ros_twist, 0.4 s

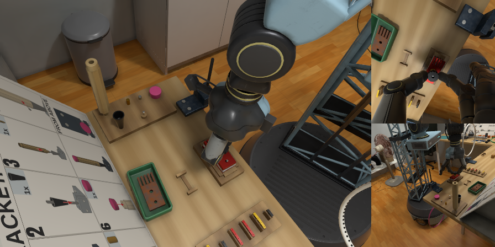R 442 -286 68, 0 0 -100, -100 -1 0, 20, tips 0 -23 175, 30 95 177, 0 20 178, -30 96 176. Camera 744 -207 578, -49 -28 -83, -58 81 7

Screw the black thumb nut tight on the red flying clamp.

twist: {linear: {x: -0.001, y: 0.000, z: 0.013}, angular: {x: 0.00, y: 0.00, z: 0.04}}
gripper: {position: 0.023}
thumb: {thumb_x: 0.000, thumb_y: -0.026, thumb_z: 0.008}
index: {index_x: 0.000, index_y: 0.000, index_z: 0.000}
middle: {middle_x: 0.000, middle_y: 0.033, middle_z: 0.010}
ring: {ring_x: 0.000, ring_y: 0.000, ring_z: 0.000}
